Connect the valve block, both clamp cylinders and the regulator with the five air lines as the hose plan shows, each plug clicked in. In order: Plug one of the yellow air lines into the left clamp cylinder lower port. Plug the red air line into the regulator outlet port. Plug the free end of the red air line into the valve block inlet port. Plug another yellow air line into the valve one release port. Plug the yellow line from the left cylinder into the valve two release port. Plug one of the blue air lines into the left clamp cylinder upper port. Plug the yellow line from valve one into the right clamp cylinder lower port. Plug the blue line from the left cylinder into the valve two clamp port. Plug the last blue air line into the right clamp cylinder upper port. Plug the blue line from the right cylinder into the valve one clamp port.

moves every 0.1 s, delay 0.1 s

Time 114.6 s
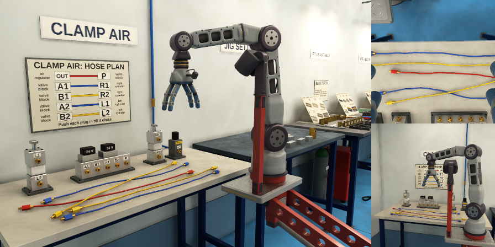C509 R497527553500600500427500432126t518426647i518574647m482574647r482426647e586458583

hold
B500501503
B500503510
B500507521
B500510532
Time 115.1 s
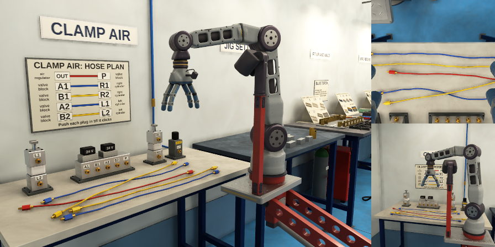C509 R496527550500600500428500430126t518426647i518574647m482574647r482426647e585458582

B501513542
B501516551
B502519559
B504521565
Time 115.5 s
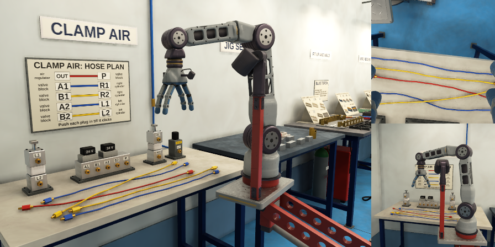C509 R491527525500600501438500421126t518426647i518574647m482574647r482426647e576458571

B504523570
B505525575
B508525578
B510525579
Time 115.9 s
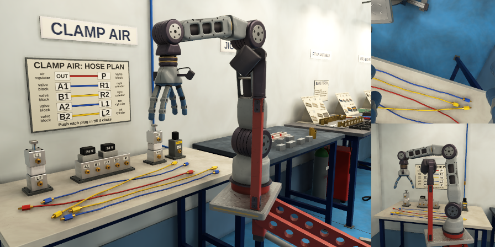C509 R488527486500600501457501410126t518426647i518574647m482574647r482426647e561458549

B511524579
B512523577
B512522574
B513519570
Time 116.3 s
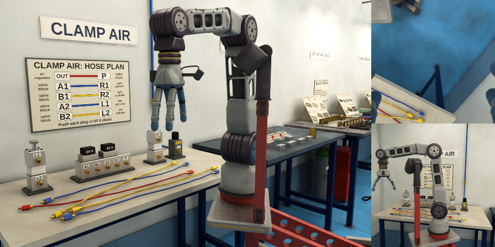C509 R492527445500600501479501402126t518426647i518574647m482574647r482426647e548458524

B513516564
B512514556
B511511549
B509509540
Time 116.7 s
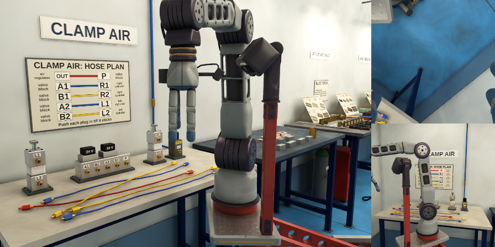C509 R500527415500600501498501400126t518426647i518574647m482574647r482426647e541458502

B506507530
B504504519
B502501509
hold
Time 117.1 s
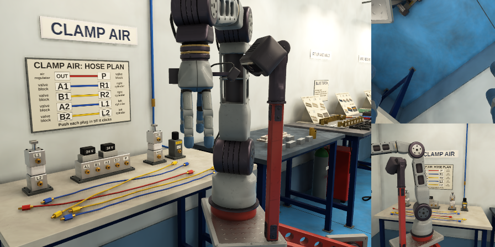C509 R506527404500600501506501400126t518426647i518574647m482574647r482426647e539458492

hold
hold
hold
R490505508500497500500t500503500i500498500m500497500r500502500
R479511518500494500500t500506500i500494500m500494500r500506500
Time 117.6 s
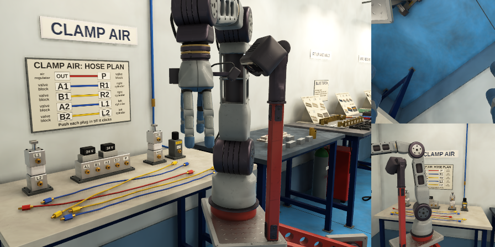C509 R506527404500600500506500400126t518426647i518574647m482574647r482426647e539458491

R467516527500491500500t500509500i500491500m500491500r500509500
R460519533500489501500t500510500i500490500m500490500r500510500
R454522538500487501500t500509500i500490500m500490500r500510500
R451524541500486501500t500507500i500489500m500490500r500511500
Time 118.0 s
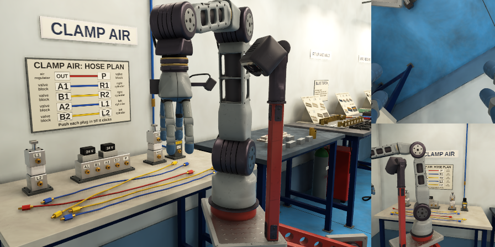C509 R493533415500600500519500402112t518436647i518564647m482564647r482436647e540458495

R449525542500486501500t500505500i500489500m500489500r500511500
R450525542500486502500t500505500i500489500m500489500r500511500
R450525542500486502500t500506500i500489500m500489500r500511500
R449525542501485502500t500507500i500489500m500489500r500511500
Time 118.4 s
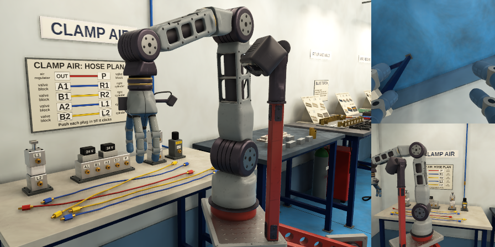C509 R472544433500600499539499408091t518444647i518551647m482551647r482449647e538458496

R449525542501485501500t500508500i500489500m500489500r500511500
R449525542500486501500t500509500i500489500m500489500r500511500
R449525542500486502500t500509500i500488500m500488500r500511500
R449525542501486502500t500509500i500490500m500490500r500510500
